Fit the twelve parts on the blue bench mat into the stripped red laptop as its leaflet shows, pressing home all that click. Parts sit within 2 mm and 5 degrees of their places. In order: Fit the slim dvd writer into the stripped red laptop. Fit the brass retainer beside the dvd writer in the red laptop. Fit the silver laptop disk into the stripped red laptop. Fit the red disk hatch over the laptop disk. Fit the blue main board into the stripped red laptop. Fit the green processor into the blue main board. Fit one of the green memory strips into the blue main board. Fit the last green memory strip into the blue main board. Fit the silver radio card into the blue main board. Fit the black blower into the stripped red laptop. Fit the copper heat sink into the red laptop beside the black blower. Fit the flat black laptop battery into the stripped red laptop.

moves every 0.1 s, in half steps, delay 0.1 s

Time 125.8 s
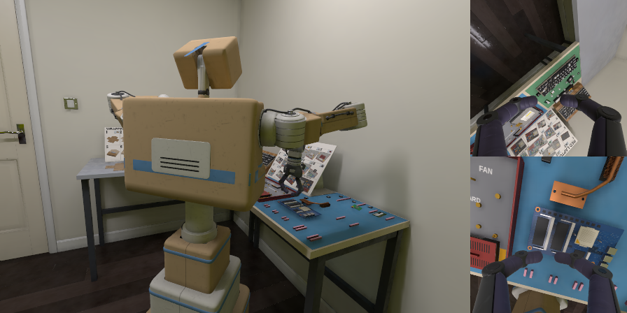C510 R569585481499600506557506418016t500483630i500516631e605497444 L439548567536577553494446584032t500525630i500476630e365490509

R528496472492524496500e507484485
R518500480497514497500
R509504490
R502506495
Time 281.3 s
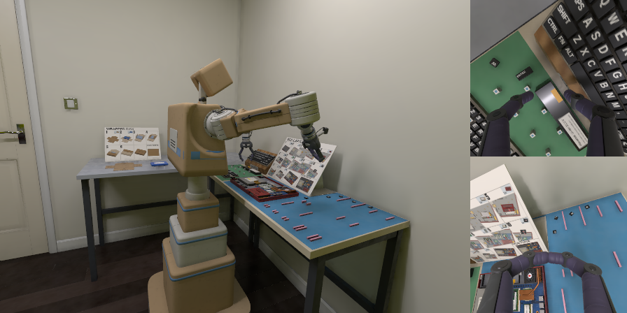C510 R601545496550576542527532409000t500494629i500504629e552493416 L527582655506598517600494497049t500534646i500467647e470496643

L503496484499438508500e558500454
L502498486499450506500e549504458
L503496488500466504500
L499498493501480503500
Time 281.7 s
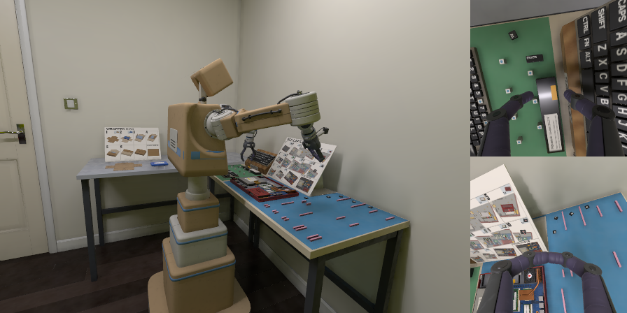C510 R601545496550576542527532409000t500494629i500504629e552493416 L527582651494599515592500540050t500534646i500467647e481494634

L497500497502492501500
hold
L496498498500500500500
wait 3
L496498500
L495498502
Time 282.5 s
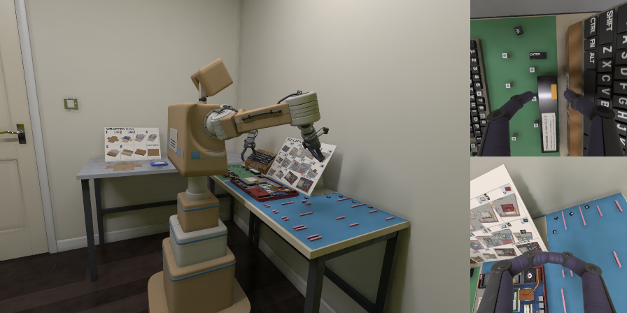C510 R601545496550576542527533409000t500494629i500504629e552493416 L527582650492598516589500545050t500534646i500467647e483495632

hold
hold
hold
B500496500
B499484500
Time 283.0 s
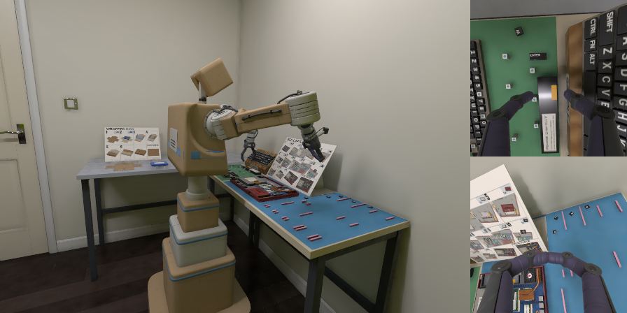C510 R601545496550576542527532409000t500494629i500504629e552493416 L527582651492598516589500545050t500534646i500467647e483495632

B499471500
B499464500
B499469500
B499483500
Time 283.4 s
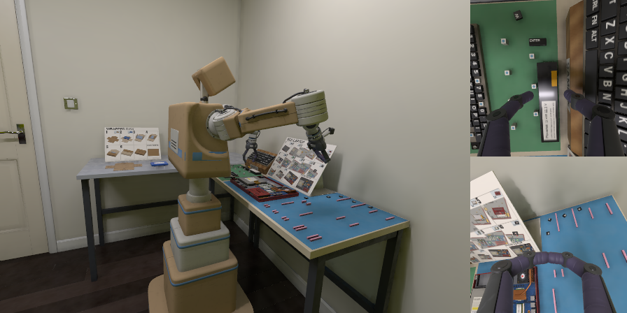C510 R605545486550576542527532409000t500494629i500504629e556493406 L532582641492598516589500545050t500534646i500467647e487495623

hold
hold
hold
hold
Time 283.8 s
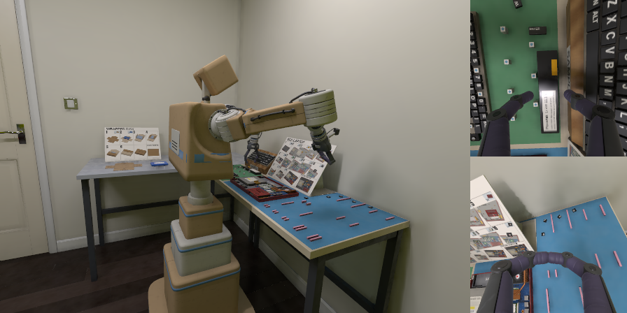C510 R606545483550576542527532409000t500494629i500504629e558492403 L533582638492598515589500545050t500534646i500467647e488495619

hold
hold
hold
L497500497
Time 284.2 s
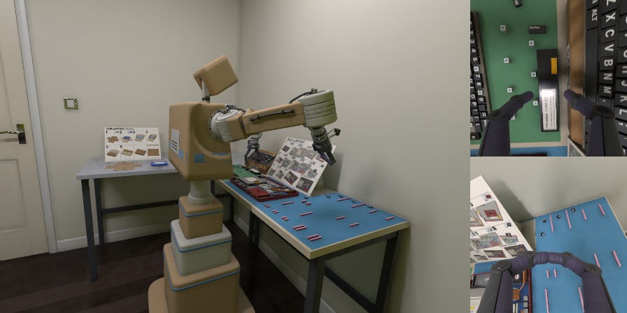C510 R607545482550576542527533409000t500494629i500504629e558493402 L533582637492598516589500545050t500534646i500467647e489495619

L497500492
L496502494e505496494
L496506498e509498491
L498506499
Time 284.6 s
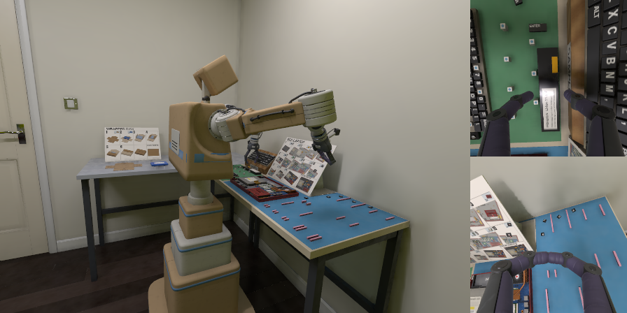C510 R607545482550576542527532409000t500494629i500504629e558493402 L533583636492598516589500545050t500534646i500467647e489494618

L498506499
L496506498
L496504498
L496502500
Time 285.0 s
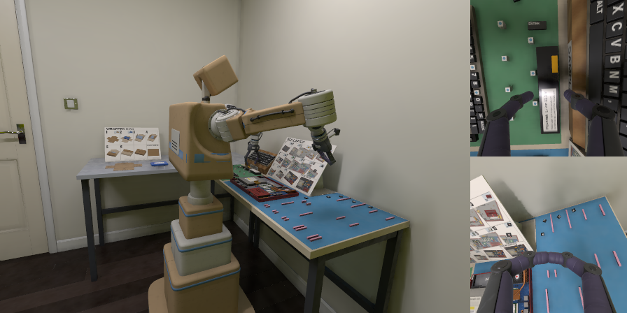C510 R607545482550576542527533409000t500494629i500504629e558493402 L533584636492598516589500545050t500534646i500467647e489495618

L496502500
hold
hold
hold
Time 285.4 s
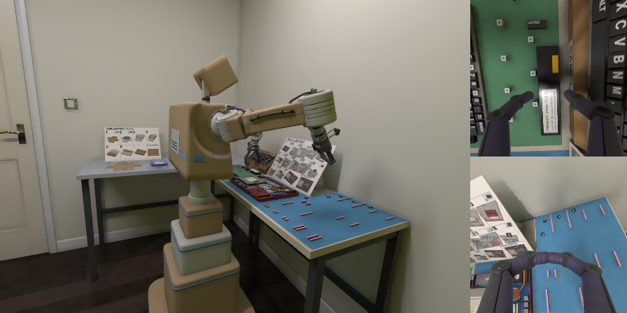C510 R607545482550576542527533409000t500494629i500504629e558493402 L533585636492598516589500545050t500534646i500467647e489495618

hold
hold
L499498497
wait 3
L495504502
L493512506
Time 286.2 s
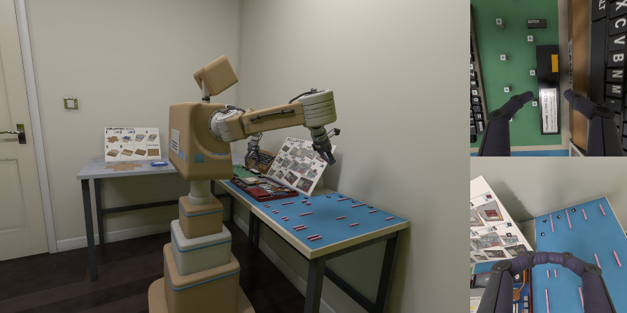C510 R607545482550576542527533409000t500494629i500504629e558493402 L534585636492598516589500545050t500534646i500467647e490496618

L493524506
L496532505500502500500
L497532503
L497528501
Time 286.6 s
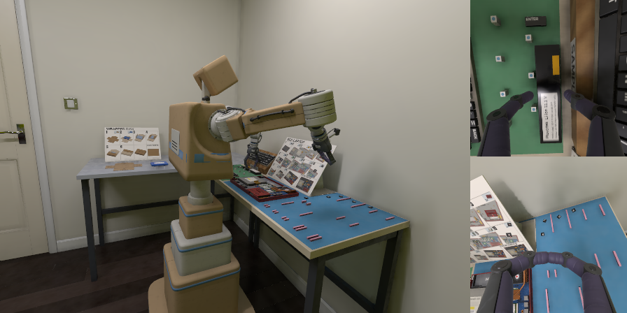C510 R607545482550576542527532409000t500494629i500504629e558493402 L533591637491598516589501545050t500534646i500467647e490499618

L496520500
L497514501
L497512501
hold
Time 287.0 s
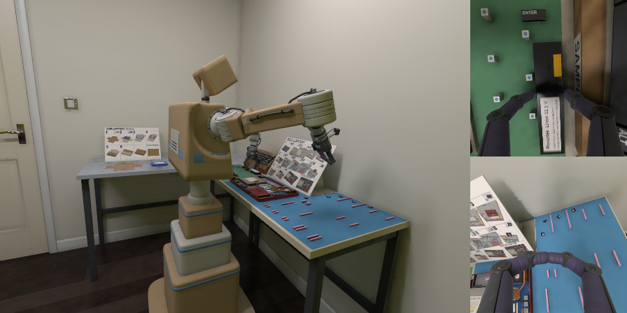C510 R607545482550575542527533409000t500494629i500504629e558493403 L532595637493598516590499544049t500533646i500467647e490501619

Lt500502500
L499500502
Lt500501500i500505500
Lt500501500
Lt500501500i500505500
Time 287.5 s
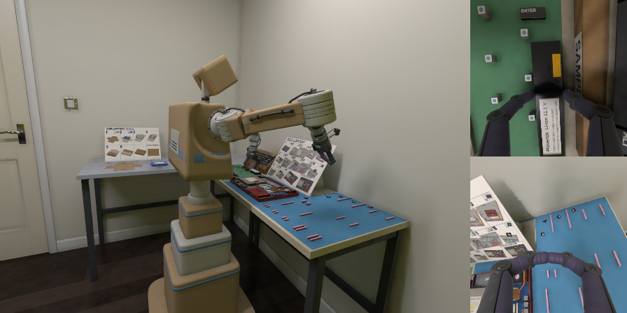C510 R607545482550576542527533409000t500494629i500504629e558493403 L533596637493598516590499544046t500531646i500468647e490502619

Lt500499500i500502500
Lt500487497i500519495
Lt500475491i500536485
Lt500468486i500547475
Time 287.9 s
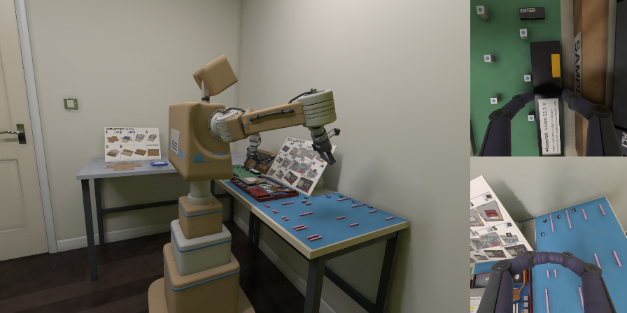C510 R607545482550576542527533409000t500494629i500504629e558493403 L533596637493598516590499544041t500528646i500470647e490502619

Lt500470487
Lt500469487i500547476
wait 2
L498488499
L497476497500496500500
L494452489499484497500
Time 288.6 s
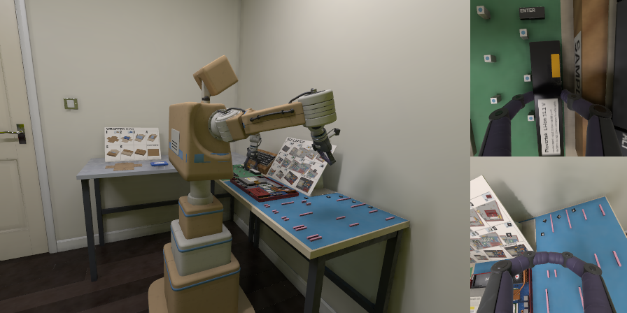C510 R607545482550576542527532409000t500494629i500504629e558493402 L533596637492598516590500544039t500526645i500471646e490502619

L491436476499468493500
L487438450498448490500e488460503
L489450427498434490500e494460495
L490466419498428490500e500468489
